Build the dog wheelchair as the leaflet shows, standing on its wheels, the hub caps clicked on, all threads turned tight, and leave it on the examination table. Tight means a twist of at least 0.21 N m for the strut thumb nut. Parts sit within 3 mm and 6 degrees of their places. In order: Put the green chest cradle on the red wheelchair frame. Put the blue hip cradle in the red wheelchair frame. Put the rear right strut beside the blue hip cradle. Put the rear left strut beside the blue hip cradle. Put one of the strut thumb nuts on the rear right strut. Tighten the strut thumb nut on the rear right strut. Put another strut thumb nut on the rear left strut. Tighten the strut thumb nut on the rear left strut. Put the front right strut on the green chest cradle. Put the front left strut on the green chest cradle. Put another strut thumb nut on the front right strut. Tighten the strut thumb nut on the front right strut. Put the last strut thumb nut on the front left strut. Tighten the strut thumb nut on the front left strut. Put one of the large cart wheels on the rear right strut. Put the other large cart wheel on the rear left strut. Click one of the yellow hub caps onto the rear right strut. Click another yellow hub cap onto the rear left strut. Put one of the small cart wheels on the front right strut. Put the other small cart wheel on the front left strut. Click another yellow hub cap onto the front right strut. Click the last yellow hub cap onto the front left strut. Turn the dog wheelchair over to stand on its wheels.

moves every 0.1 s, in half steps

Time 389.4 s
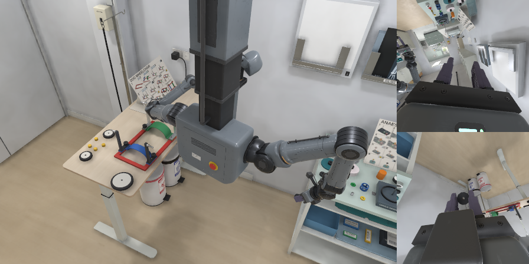C541 R619808475471585543414496449027e624673433 L552753628595516475530455584044e427765604

B498499531
B498499536
B497498540
B497498544
B497498548
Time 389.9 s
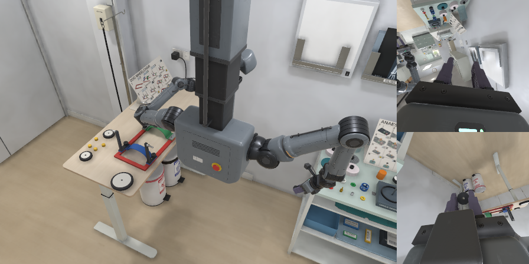C541 R621808489465585538422496437027e632673448 L533753631598516488518455587044e412765589

B497497552
B496497555
B496497559
B496497562
B496497565
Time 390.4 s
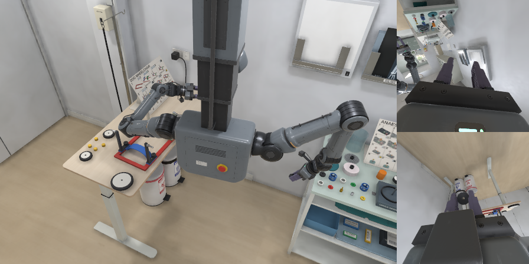C541 R620808510457585529438496422027e640673473 L503753630598516510498455589044e394765562

B496497568
B495497571
B495497574
B495496576
B495496577
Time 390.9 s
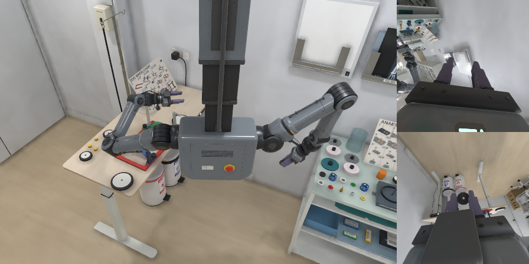C541 R611808536451585516462496408027e641673506 L466753619592516537474455585044e381765524

B495496579
B495496580
B495496582
B495496584
B495496585
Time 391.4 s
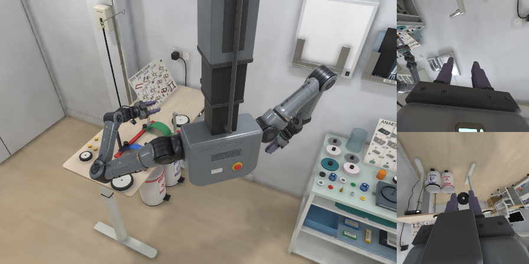C541 R594808562448585500492496400027e632673542 L431753595576516564449455573044e379765478

B495496584
B494496584
B494496585
B495496585
B495496584
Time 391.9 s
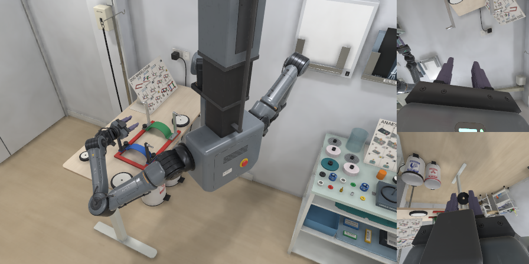C541 R569808581451585483525496403027e611673575 L403753559551516585428455552044e392765432

B495496583
B495496582
B495496582
B495496580
B495496578
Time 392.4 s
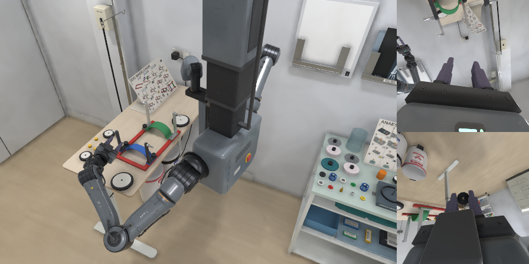C541 R539808591458585469554496416027e581673598 L389753519522516596415455527044e418765394

B495497576
B495497574
B495497572
B495496570
B496496567
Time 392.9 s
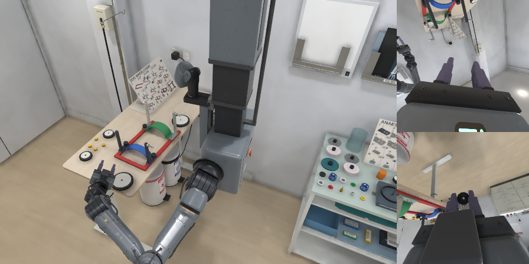C541 R512808592469585458576496435027e550673610 L388753480494516598411455502044e451765369

B496497563
B496498560
B497498557
B497497553
B497497549
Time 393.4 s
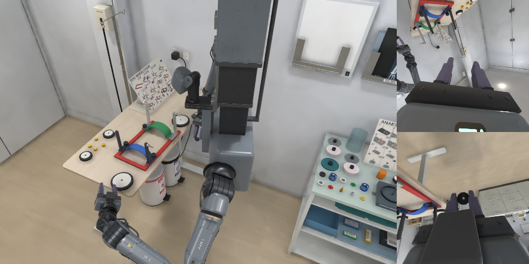C541 R490808587479585452588496454027e523673614 L395753449471516594413455481044e482765356

B497498546
B497498542
B497498538
B498499534
B498499529
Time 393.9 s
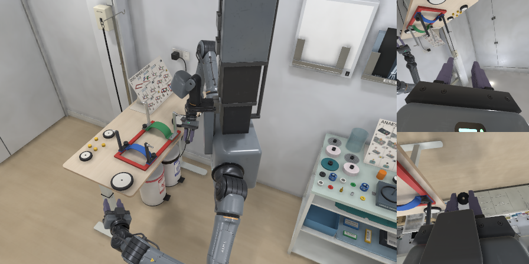C541 R476808581487586450595496468027e504673612 L404753430457516589417455468044e504765351

B498499524
B499499520
B499499516
B499499511
B500500506
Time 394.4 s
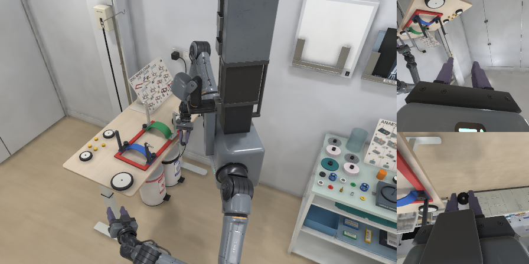C541 R470808577491585449597496475027e496673610 L409753422451516585419455462044e515765350

hold
hold
hold
hold
hold
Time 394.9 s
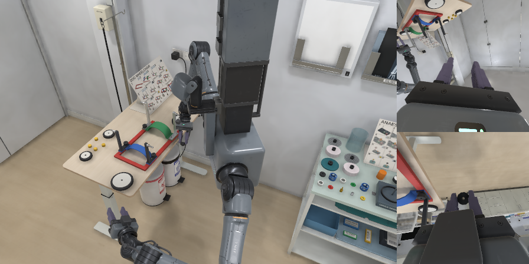C541 R470808577491585449597496475027e496673610 L409753421450516585419455462044e515765350

R492502513516492502500
R484504530532484502500
R476502545544478504500e486474472
R468500558550474505500e504484486
R463496565551470507500e516500504
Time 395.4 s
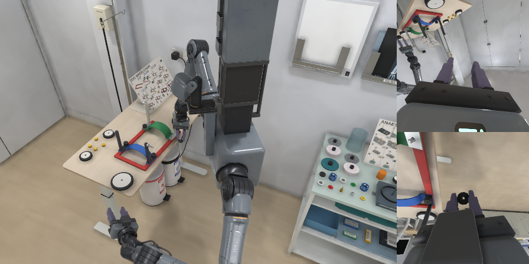C541 R465809586494597476600504491027e494669606 L409753421450516585419455462044e515766350

R458496571551466507500e514514518
R455498573551464507500e496520518
R456500571551464509500
R459508565549464509500
R459518559547462509500
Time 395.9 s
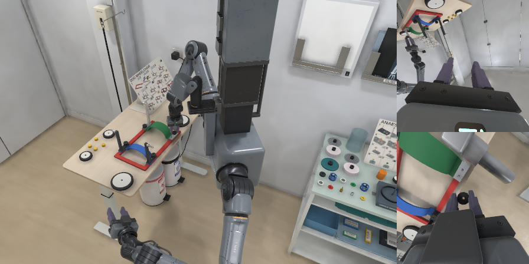C541 R453809606487597521596507528027e489673608 L409753421450516585419455462044e515765350

R464526552545464508500
R474532541539468508500
R487540522523480505500e448548509
R495544509510492503500e460544509
R499530504
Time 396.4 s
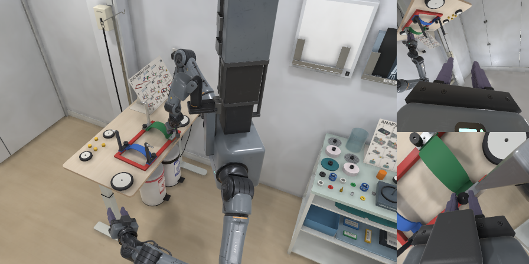C541 R447818615475587543586500550027e475686611 L409753421450516585419455462044e515765350

hold
hold
hold
R498504500
R498508502
